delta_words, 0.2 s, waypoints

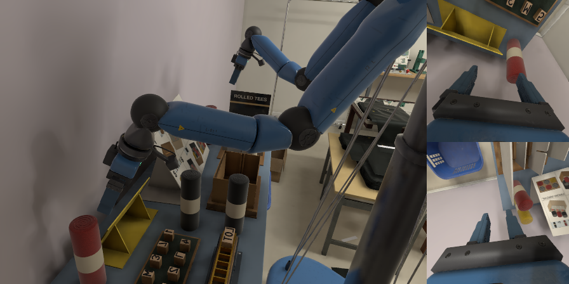R 116 324 1362, -31 95 7, -22 0 -98, 36. L -204 402 530, -42 91 2, -2 1 -100, 86. Camera 626, 3 44 90, 100 -6 0

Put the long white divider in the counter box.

R right 13 up 10 near 50 ccw 1 tipleft 2 L left 27 down 2 near 32 ccw 3 tipleft 5
